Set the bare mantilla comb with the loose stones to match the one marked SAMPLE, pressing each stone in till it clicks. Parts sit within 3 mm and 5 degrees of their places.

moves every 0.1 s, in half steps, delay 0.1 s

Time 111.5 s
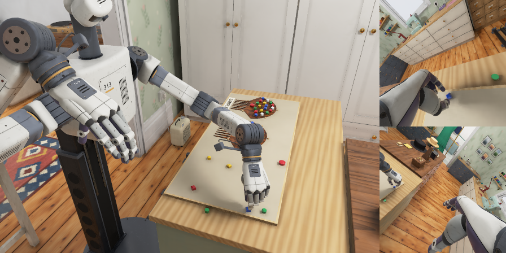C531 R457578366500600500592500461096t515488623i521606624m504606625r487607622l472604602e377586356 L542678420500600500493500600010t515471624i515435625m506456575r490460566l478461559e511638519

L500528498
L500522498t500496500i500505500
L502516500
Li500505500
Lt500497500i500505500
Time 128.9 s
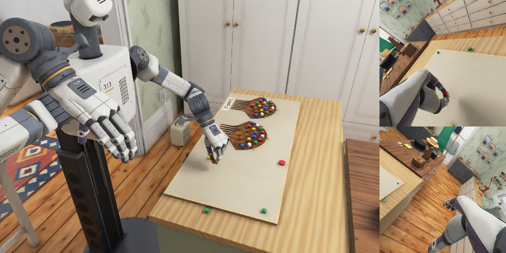C531 R457578366500600500592500461096t515488623i521606624m504606625r487607622l472604602e377586356 L522674478500600500434500575002t515466624i516441625m507455563r490458556l478458551e499647577

L572500591500474500500
L570502591500474500500
L570500591500474500500
L572500591500474500500
L572500589500474498500
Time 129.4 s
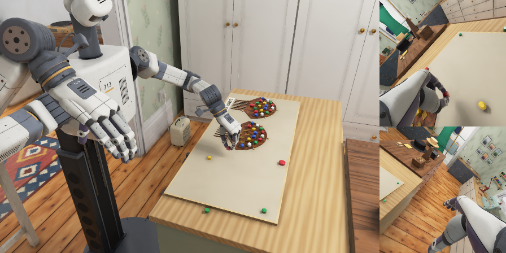C531 R457578366500600500592500461096t515488623i521606624m504606625r487607622l472604602e377586356 L538674500500600500420500560002t515466624i516441625m507455563r490458556l478458551e494638593

L568504585500474498500
L561506580500476500500
L549512564500476500500
L538518546502478500500
L521524527502484500500
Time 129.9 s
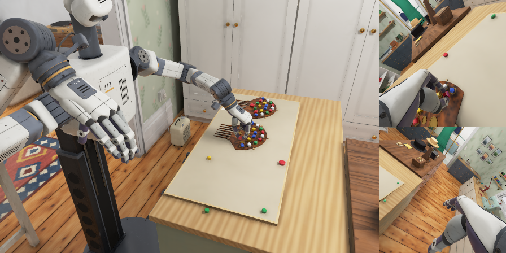C531 R457578366500600500592500461096t515488623i521606624m504606625r487607622l472604602e377586356 L552676517500600500409500541002t515466624i516441625m507455563r490458556l478458551e491632601

L510522512
L502516502500496500500
hold
hold
L500502500
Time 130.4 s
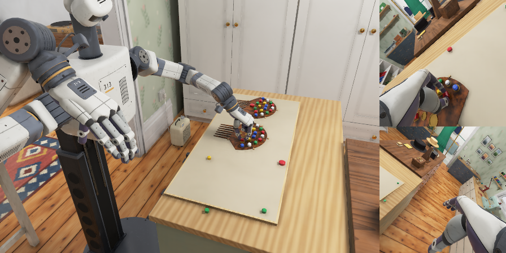C531 R457578366500600500592500461096t515488623i521606624m504606625r487607622l472604602e377586356 L553679518500600500408500539002t515466624i516441625m507455563r490458556l478458551e490633601

hold
hold
L500504500500498500500
L500508502500494500500
L500512502
L500512502
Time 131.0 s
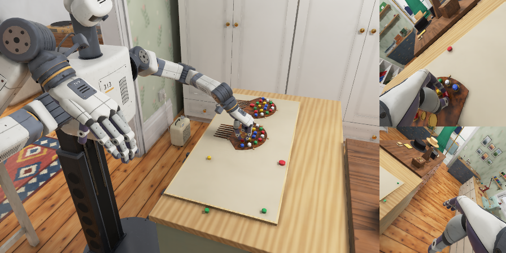C531 R457578366500600500592500461096t515488623i521606624m504606625r487607622l472604602e377586356 L553680518500600500407500536002t515466624i516441625m507455563r490458556l478458551e490634600

L500510500
L500510500
hold
hold
hold
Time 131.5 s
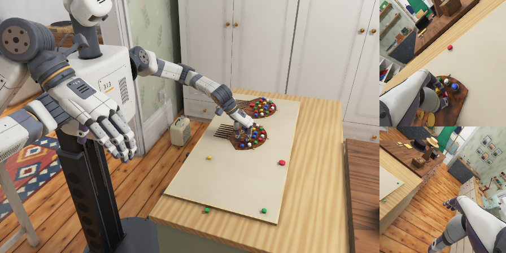C531 R457578366500600500592500461096t515488623i521606624m504606625r487607622l472604602e377586356 L553681518500600500407500536002t515466624i516441625m507455563r490458556l478458551e489635600

L500504500t501493498i501506498
L500498500t500499500i500500501
L500484500t500502500i500498500
L500472498t500501500i500500499
L501464484500502500500t500502500i500498499
L501468464500506500500t500503500i499496500m500500502r500501502l500501502
L499476436500508500500t500504500m500500504r500501503l500501503e534520455
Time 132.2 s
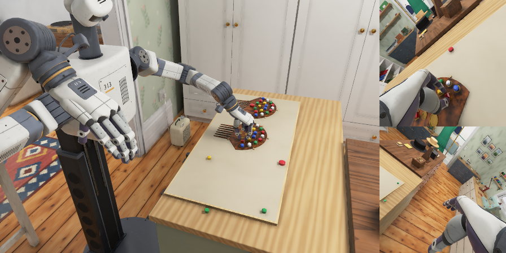C531 R457578366500600500592500461096t515488623i521606624m504606625r487607622l472604602e377586356 L553676517500600500407500537006t514468624i516438625m507455563r490458556l478458551e492635599

L501486416500508500500t501503500i500498500m500503506r500501507l501502506
L502492398500508500500i500499500m500501507r500501506l501501504
L503496388500508500500m500500504r500500504l500500502
L503498384500508500500m500499504r500500502l500500502
L501500384500508500500r500500502
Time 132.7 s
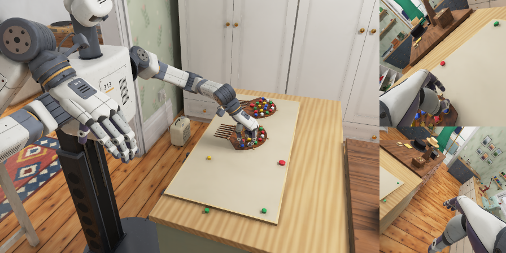C531 R457578366500600500592500461096t515488623i521606624m504606625r487607622l472604602e377586356 L553674495500600500410500543010t515471624i515435625m507457571r490459563l478460556e501643579

L501500384500508500500
L501500384500508498500m499500502r500500502l501500501
L501500386500508498500l501500501
L501500384500508500500
L501500384498508500500l500501501e522494397
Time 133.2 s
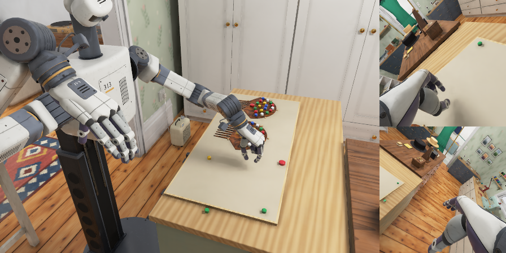C531 R457578366500600500592500461096t515488623i521606624m504606625r487607622l472604602e377586356 L554674469500600501413500549010t515471624i515435625m506457574r490459566l479460559e508647555

L503498384498508498500m500499500
L501500386498508498500
L501500384500508500500
L501500384500508500500
L501500386500508498500
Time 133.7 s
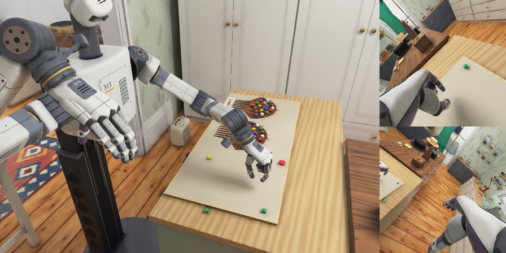C531 R457578366500600500592500461096t515488623i521606624m504606625r487607622l472604602e377586356 L554674441499600500416499555011t515471624i515435625m506456574r490459566l478461560e511644530

L502502396500508498500
L500502408498508498500
L501506432498508500500
L500512454498508500500
L503514476
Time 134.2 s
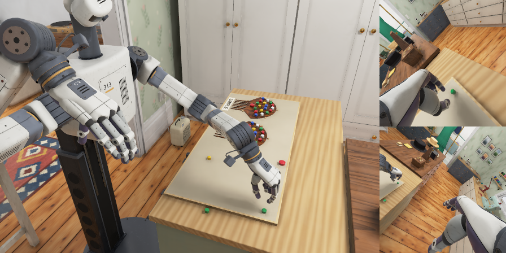C531 R457578366500600500592500461096t515488623i521606624m504606625r487607622l472604602e377586356 L554675419500600500420500561011t515471624i515435625m506456574r490459566l478461560e508639512

L500516490
hold
hold
hold
L500512500
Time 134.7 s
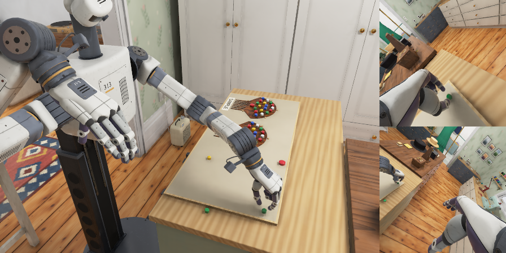C531 R457578366500600500592500461096t515488623i521606624m504606625r487607622l472604602e377586356 L554677418500600500421500561011t515471624i515435625m506456574r490459566l478461560e508639511

L500524500
L500528500
L500522500t500497500i500504500
L500514500
L500510500t500497500i500504500
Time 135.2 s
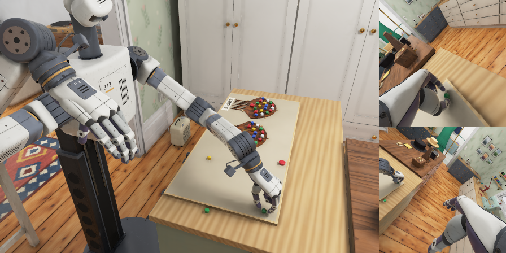C531 R457578366500600500592500461096t515488623i521606624m504606625r487607622l472604602e377586356 L554681418500600500421500561008t515470624i515437625m506456574r490459566l478461560e506641511

L500504500t500497500i501504500
Li501504500
Lt500501500i500501500
Lt500496499i500505498m500500499r500500499l501499499
Lt501490497i501510496m500500497r500500497l501499497
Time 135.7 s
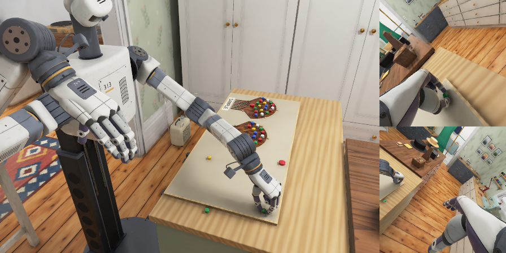C531 R457578366500600500592500461096t515488623i521606624m504606625r487607622l472604602e377586356 L554682418500600500421500561005t515469624i516440626m506456574r490459566l478461560e506641511

L500492500t501486496i502512496
L500480500m500500497r500500497l501500497e508488502
L500466508m500500497r500500497e514486511
L501462526i502512496m500500497l500500498
L502466552m500500497r500500497l500500498
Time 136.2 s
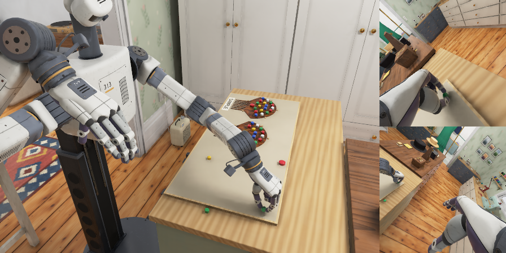C531 R457578366500600500592500461096t515488623i521606624m504606625r487607622l472604602e377586356 L554677419500600500421500561003t515467624i516441625m506456569r490460561l479460555e508639513

L505474576m500500497l500500498
L506486596m500500497r500499497l500499498
L507494610
L505498618m500500497r500499498l500499498
L505500618
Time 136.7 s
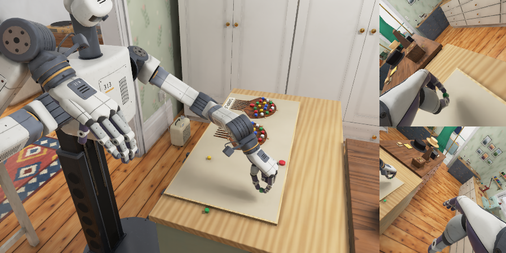C531 R457578366500600500592500462096t515488623i521606624m504606625r487607622l472604602e377586356 L555674439500600499421500561003t515467624i517441625m506456566r490459558l478459552e511644534

L505500618t502487496m500499498r500499498l500499499e499506610
L507500616e495500610
L507500616e488494609
L505502618
L505500618
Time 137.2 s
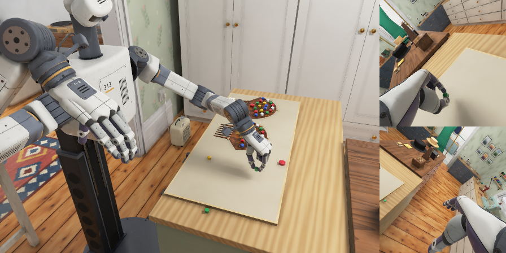C531 R457578366500600500592500461096t515488623i521606624m504606625r487607622l472604602e377586356 L557674466500600500421501561003t516467624i517441625m506455563r490458556l478458551e509644560

L505500618
L505500616
L505502618
L507500618
L507500618
